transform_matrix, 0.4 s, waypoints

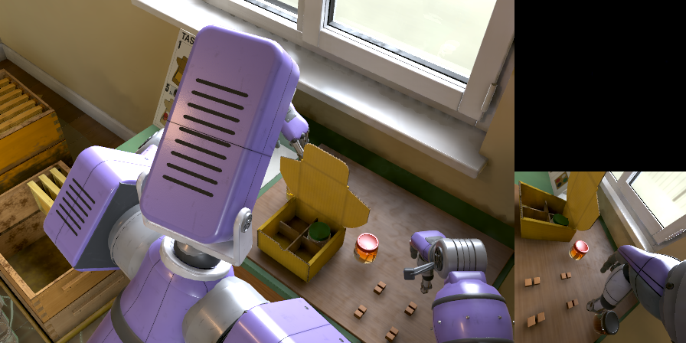R 524 -148 132, 7 -6 -100, 63 78 0, 46, tips 15 6 125, 15 88 126, 6 44 74, -10 41 66. L 548 264 162, 13 1 -99, -4 100 0, 46, tips 15 -5 124, 15 -88 125, 6 -44 74, -10 -40 66. Base. Camera -141 -379 1071, 47 51 -72, 74 -67 0
right matrix: -0.774 0.629 0.074 0.524 0.627 0.777 -0.055 -0.148 -0.093 0.004 -0.996 0.132; gripper: 0.046; thumb: 0.015 0.006 0.125; index: 0.015 0.088 0.126; middle: 0.006 0.044 0.074; ring: -0.010 0.041 0.066
left matrix: -0.991 -0.037 0.129 0.548 -0.036 0.999 0.008 0.264 -0.130 0.004 -0.992 0.162; gripper: 0.046; thumb: 0.015 -0.005 0.124; index: 0.015 -0.088 0.125; middle: 0.006 -0.044 0.074; ring: -0.010 -0.040 0.066
base: 0.000 0.000 0.000

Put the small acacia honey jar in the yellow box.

right matrix: -0.773 0.635 0.002 0.586 0.635 0.773 0.000 -0.233 -0.002 0.001 -1.000 0.102; thumb: 0.015 0.005 0.125; index: 0.015 0.089 0.126; middle: 0.007 0.044 0.074; ring: -0.010 0.040 0.066
left matrix: -0.984 -0.028 0.176 0.551 -0.028 1.000 0.006 0.239 -0.176 0.001 -0.984 0.098
